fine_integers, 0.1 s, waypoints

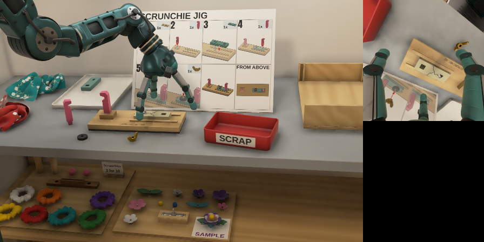R 464 -243 66, 0 0 -100, -9 100 0, 148, tips 0 -86 152, 72 42 153, -73 42 153. Camera -575 -635 541, 86 28 -43, 28 -96 -6
46424,-24343,6574,1377,-31354,18,14780,0,-8647,15238,7226,4172,15263,-7275,4200,15269

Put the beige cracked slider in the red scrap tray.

46494,-24224,6466,1377,-31354,17,12820,0,-7346,15239,6155,3531,15271,-6195,3554,15278
